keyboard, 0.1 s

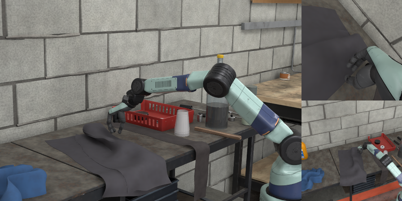R -138 580 1969, -2 100 1, -90 -2 43, 17, tips 15 31 124, 24 64 126, 6 62 125, -10 40 66, -22 39 60. Camera 1524, 1 22 98, 100 -2 0

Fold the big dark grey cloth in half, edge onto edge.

> a8 r11 s9 i1 q1 j2 x1
